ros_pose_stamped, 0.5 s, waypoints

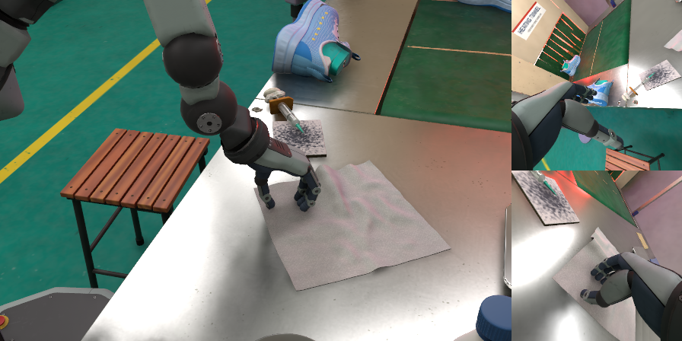R 431 -351 13, 0 0 -100, 98 -21 0, 30, tips 13 18 104, 18 61 105, 4 61 105, -10 61 102. L 434 -49 235, 0 0 -100, -100 0 0, 81, tips 13 10 103, 18 -89 104, 3 -89 105, -11 -90 102. Camera 130 -946 543, 32 75 -58, 90 -43 -5
right_pose: {position: {x: 0.4307, y: -0.3512, z: 0.0125}, orientation: {x: 0.779, y: 0.627, z: 0.000, w: 0.001}}
right_gripper: {position: 0.0299}
right_thumb: {thumb_x: 0.0128, thumb_y: 0.0182, thumb_z: 0.1041}
right_index: {index_x: 0.0176, index_y: 0.0605, index_z: 0.1051}
right_middle: {middle_x: 0.0036, middle_y: 0.0609, middle_z: 0.1051}
right_ring: {ring_x: -0.0104, ring_y: 0.0608, ring_z: 0.1023}
left_pose: {position: {x: 0.4340, y: -0.0488, z: 0.2353}, orientation: {x: 0.707, y: -0.707, z: -0.001, w: 0.000}}
left_gripper: {position: 0.0806}
left_thumb: {thumb_x: 0.0126, thumb_y: 0.0103, thumb_z: 0.1033}
left_index: {index_x: 0.0178, index_y: -0.0890, index_z: 0.1043}
left_middle: {middle_x: 0.0034, middle_y: -0.0895, middle_z: 0.1053}
left_ring: {ring_x: -0.0106, ring_y: -0.0901, ring_z: 0.1021}

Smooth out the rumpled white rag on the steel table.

right_pose: {position: {x: 0.4122, y: -0.3488, z: 0.0116}, orientation: {x: 0.763, y: 0.646, z: 0.000, w: 0.000}}
right_gripper: {position: 0.0304}
right_thumb: {thumb_x: 0.0128, thumb_y: 0.0177, thumb_z: 0.1043}
right_index: {index_x: 0.0176, index_y: 0.0603, index_z: 0.1053}
right_middle: {middle_x: 0.0026, middle_y: 0.0614, middle_z: 0.1051}
left_pose: {position: {x: 0.4338, y: -0.0488, z: 0.2354}, orientation: {x: 0.707, y: -0.707, z: -0.001, w: 0.000}}
